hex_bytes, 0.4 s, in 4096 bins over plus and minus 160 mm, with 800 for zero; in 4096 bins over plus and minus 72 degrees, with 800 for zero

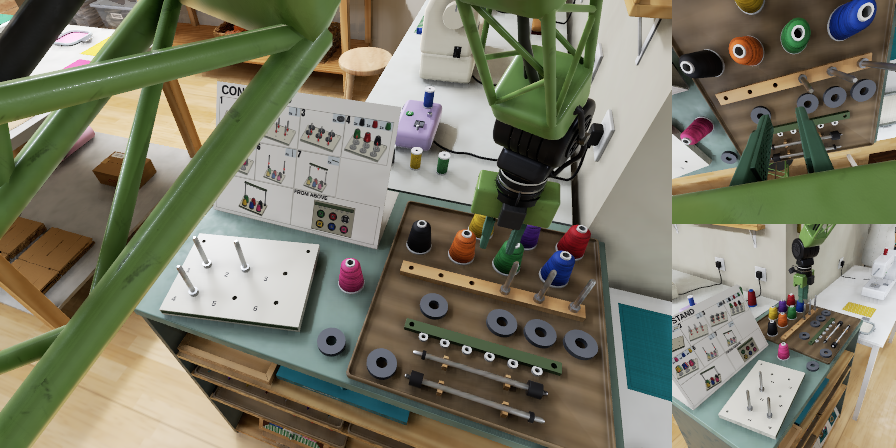R 240 534 431, 0 100 0, 94 0 -35, 30. Camera 683, -4 73 68, 100 6 0

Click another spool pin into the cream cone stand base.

80F8167FA800800800B51
